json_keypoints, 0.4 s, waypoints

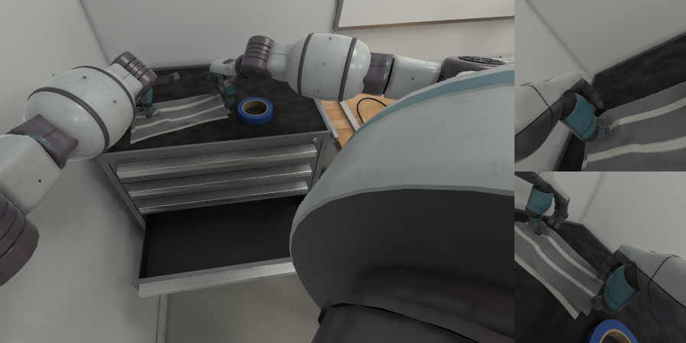R 653 -605 992, 23 -5 -97, 94 -25 24, 42, tips 21 27 153, 30 89 154, 6 89 154. L 823 -425 988, 22 -7 -97, -91 35 -23, 43, tips 21 -26 153, 30 -89 155, 6 -89 154. Camera 105 -61 1518, 38 -52 -77, -80 -60 0
{"right": {"points": [624.7, -599.0, 1108.9, 623.8, -597.7, 985.0, 681.9, -613.2, 999.9], "thumb": [21.1, 26.7, 153.4], "index": [29.9, 89.1, 154.4], "middle": [5.9, 89.0, 154.3]}, "left": {"points": [797.1, -416.8, 1105.3, 795.0, -414.1, 981.3, 851.7, -436.1, 995.6], "thumb": [21.3, -26.3, 153.1], "index": [30.0, -89.1, 154.7], "middle": [5.6, -89.4, 154.4]}}

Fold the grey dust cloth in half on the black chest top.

{"right": {"points": [623.5, -597.7, 1101.4, 622.3, -596.4, 977.5, 680.7, -612.0, 992.4], "thumb": [21.3, 27.0, 153.3], "index": [29.8, 88.8, 154.4], "middle": [5.9, 88.8, 154.3]}, "left": {"points": [798.0, -416.8, 1100.0, 796.0, -413.9, 975.9, 853.8, -436.4, 990.8], "thumb": [21.8, -25.2, 153.1]}}
